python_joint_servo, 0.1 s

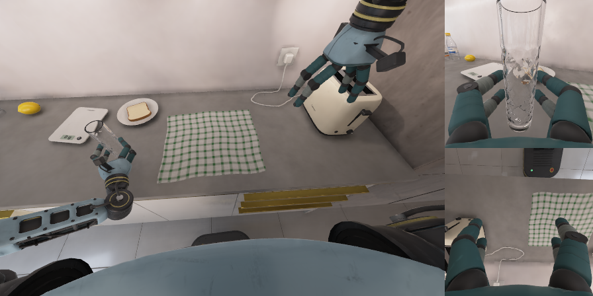R joints -8 136 25 108 -43 86 121, 399 -280 315, 0 0 -100, 0 100 0, 112, tips 19 -66 131, 19 66 131, -19 66 131, -19 -66 131. L joints 44 76 -96 128 -48 -86 -151, 467 343 100, 94 33 0, 33 -94 0, 45, tips 18 32 131, 19 -29 131, -19 -29 131, -19 32 131. Torso joints 759. Base. Camera 124 -7 537, 56 -6 -83, -11 -99 0
right.servo_j([-0.139, 2.370, 0.433, 1.892, -0.757, 1.501, 2.104])
right.gripper.move(0.112)
right.move_thumb(0.019, -0.066, 0.131)
right.move_index(0.019, 0.066, 0.131)
right.move_middle(-0.019, 0.066, 0.131)
right.move_ring(-0.019, -0.066, 0.131)
left.servo_j([0.771, 1.319, -1.682, 2.241, -0.831, -1.501, -2.630])
left.gripper.move(0.045)
left.move_thumb(0.018, 0.032, 0.131)
left.move_index(0.019, -0.029, 0.131)
left.move_middle(-0.019, -0.029, 0.131)
left.move_ring(-0.019, 0.032, 0.131)
torso.move(0.759)
base.move(0.000, 0.000, 0.000)

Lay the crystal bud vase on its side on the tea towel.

right.servo_j([-0.138, 2.368, 0.432, 1.893, -0.757, 1.501, 2.104])
left.servo_j([0.793, 1.306, -1.655, 2.293, -0.730, -1.508, -2.701])
left.gripper.move(0.031)
left.move_thumb(0.019, 0.021, 0.129)
left.move_index(0.019, -0.010, 0.126)
left.move_middle(-0.019, -0.010, 0.126)
left.move_ring(-0.019, 0.014, 0.127)
